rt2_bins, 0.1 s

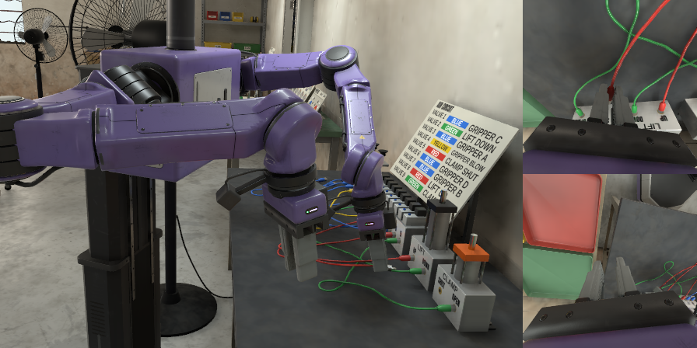R 427 -360 213, 14 14 -98, -70 72 0, 23. L 525 -24 75, 29 2 -96, -4 100 0, 11. Base. Camera 554 -974 541, -29 91 -30, 95 32 5

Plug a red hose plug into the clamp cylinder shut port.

0 128 128 128 128 128 128 192 130 127 128 128 129 131 255 128 128 128
